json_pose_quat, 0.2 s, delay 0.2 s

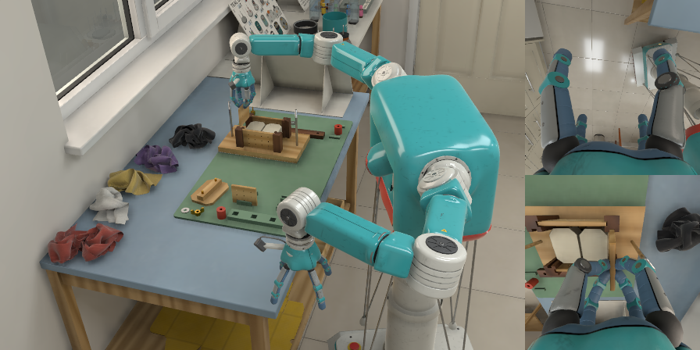R 496 -548 171, 3 7 -100, 38 -92 -5, 9, tips 0 -11 122, 11 0 122, 0 11 123, -11 0 122. L 384 397 217, 0 0 -100, 51 -86 0, 126, tips 0 73 123, 73 0 123, 0 -73 123, -73 0 123. Base. Camera 460 1419 1224, -1 -82 -57, -100 5 -6
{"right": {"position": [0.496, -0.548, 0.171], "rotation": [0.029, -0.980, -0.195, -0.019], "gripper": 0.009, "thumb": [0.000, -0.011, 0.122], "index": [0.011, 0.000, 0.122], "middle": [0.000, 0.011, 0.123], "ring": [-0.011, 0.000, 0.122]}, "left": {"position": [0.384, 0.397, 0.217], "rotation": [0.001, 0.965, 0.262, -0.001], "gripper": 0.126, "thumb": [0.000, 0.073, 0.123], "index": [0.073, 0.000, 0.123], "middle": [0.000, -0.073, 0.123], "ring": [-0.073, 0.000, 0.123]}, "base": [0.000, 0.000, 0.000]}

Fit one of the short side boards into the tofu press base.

{"right": {"position": [0.496, -0.548, 0.167], "gripper": 0.000, "thumb": [-0.001, 0.002, 0.114], "index": [-0.007, -0.002, 0.111], "middle": [-0.003, -0.009, 0.110], "ring": [0.010, -0.002, 0.108]}, "base": [0.000, 0.000, -0.001]}
